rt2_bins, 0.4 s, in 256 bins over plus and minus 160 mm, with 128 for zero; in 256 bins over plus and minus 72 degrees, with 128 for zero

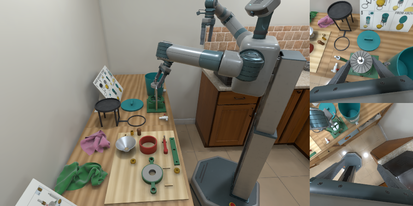R 396 -275 514, 0 0 -100, -19 -98 0, 128. L 682 6 207, 34 35 -87, 72 -70 1, 83. Base. Camera 93 1114 771, 41 -76 -51, -88 -47 -1

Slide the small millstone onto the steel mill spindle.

0 128 128 128 128 128 128 0 128 127 88 128 128 128 110 128 128 128
